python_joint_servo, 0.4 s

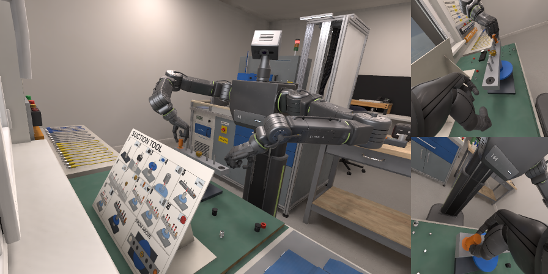R joints 102 36 -113 91 137 -81 -104, 442 -123 991, 0 0 -100, -84 54 0, 11, tips 12 22 104, 13 55 106, 5 36 62, -8 34 56, -18 33 50. L joints 67 71 -72 113 107 -57 -17, 440 211 982, -21 -15 -96, -57 82 0, 17, tips 14 -19 90, 14 -60 92, 5 -37 62, -8 -34 55, -18 -33 50. Torso joints 740. Base. Camera 992 625 1273, -66 -70 -27, -74 66 8
right.servo_j([1.778, 0.627, -1.969, 1.588, 2.390, -1.412, -1.813])
right.gripper.move(0.011)
right.move_thumb(0.012, 0.022, 0.104)
right.move_index(0.013, 0.055, 0.106)
right.move_middle(0.005, 0.036, 0.062)
right.move_ring(-0.008, 0.034, 0.056)
right.move_little(-0.018, 0.033, 0.050)
left.servo_j([1.169, 1.240, -1.261, 1.968, 1.859, -0.989, -0.297])
left.gripper.move(0.017)
left.move_thumb(0.014, -0.019, 0.090)
left.move_index(0.014, -0.060, 0.092)
left.move_middle(0.005, -0.037, 0.062)
left.move_ring(-0.008, -0.034, 0.055)
left.move_little(-0.018, -0.033, 0.050)
torso.move(0.740)
base.move(0.000, 0.000, 0.000)

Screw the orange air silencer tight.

right.servo_j([1.825, 0.750, -2.016, 1.718, 2.390, -1.159, -1.508])
right.gripper.move(0.005)
right.move_thumb(0.013, 0.024, 0.105)
right.move_index(0.014, 0.049, 0.105)
right.move_middle(0.005, 0.036, 0.063)
right.move_ring(-0.009, 0.033, 0.055)
left.servo_j([1.169, 1.240, -1.261, 1.970, 1.858, -0.990, -0.295])
left.move_thumb(0.013, -0.019, 0.091)
